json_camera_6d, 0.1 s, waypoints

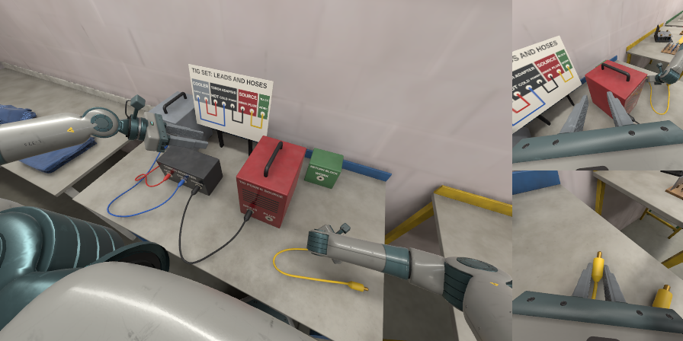R 372 312 798, 65 30 69, 31 73 -61, 24. L -183 -103 636, 77 6 64, 43 69 -58, 46. Base. Head 25 50. Camera 1649, 0 -64 -77
{"right": {"position": [0.372, 0.312, 0.798], "rotation": [0.694, -0.608, -0.386, 0.305, 0.734, -0.607], "gripper": 0.024}, "left": {"position": [-0.183, -0.103, 0.636], "rotation": [0.480, -0.718, -0.505, 0.428, 0.694, -0.580], "gripper": 0.046}, "base": [0.000, 0.000, 0.000], "head": [0.435, 0.873]}

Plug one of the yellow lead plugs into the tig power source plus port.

{"right": {"position": [0.362, 0.287, 0.768], "rotation": [0.695, -0.610, -0.381, 0.304, 0.729, -0.613], "gripper": 0.015}, "left": {"position": [-0.183, -0.103, 0.636], "rotation": [0.488, -0.713, -0.504, 0.419, 0.698, -0.581], "gripper": 0.046}, "base": [0.000, 0.000, 0.000], "head": [0.432, 0.873]}
